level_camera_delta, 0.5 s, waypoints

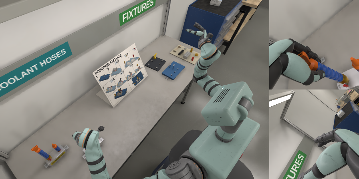R 321 466 822, -72 -17 67, 67 8 74, 81, tips 13 -10 103, 18 89 104, 3 90 105. L -266 805 302, -1 100 2, 90 1 -43, 13, tips 13 -27 104, 19 -53 105, 5 -53 105. Base. Camera 982, 0 78 63, 100 0 0

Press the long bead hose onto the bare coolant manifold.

R500500500500500500500 L500511501500500500487t503474489i498516494m500511495 B500500500
